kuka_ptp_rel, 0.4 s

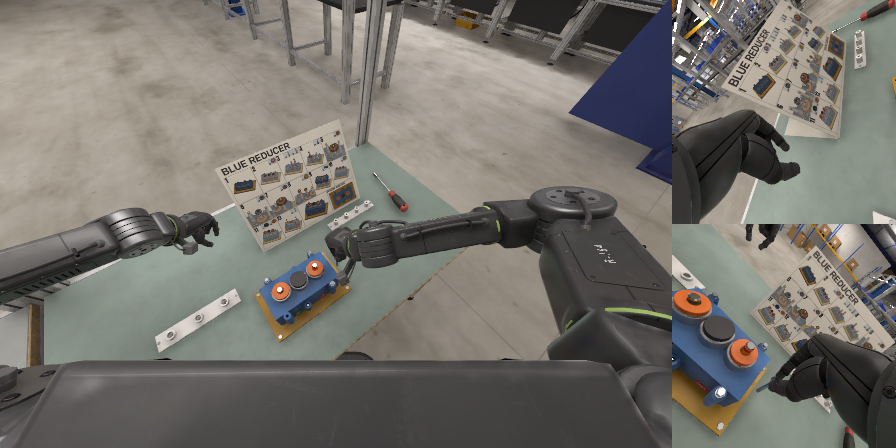R joints 71 34 -104 127 28 -62 67, 383 -2 1018, 1 -1 -100, 75 66 0, 0, tips 16 31 105, 13 47 106, 6 37 53, -9 36 47, -18 35 43. L joints 32 87 -58 127 42 -43 49, 421 324 1043, 0 0 -100, -99 17 0, 10, tips 13 -24 105, 13 -56 106, 5 -37 62, -9 -34 55, -18 -33 50. Torso joints 892. Base. Head 0 56. Camera 124 1 1550, 56 0 -83, 0 -100 0

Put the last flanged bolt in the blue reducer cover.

R: PTP_REL {A1 1.59, A2 -9.95, A3 -1.89, A4 2.24, A5 3.16, A6 0.72, A7 -5.99}
R: SET_thumb({thumb_x -1.9, thumb_y -0.6, thumb_z 0.8})
L: PTP_REL {A1 -0.02, A2 -0.04, A3 -0.02, A4 -0.02, A5 -0.06, A6 0.00, A7 0.02}
L: GRIP(9.6)
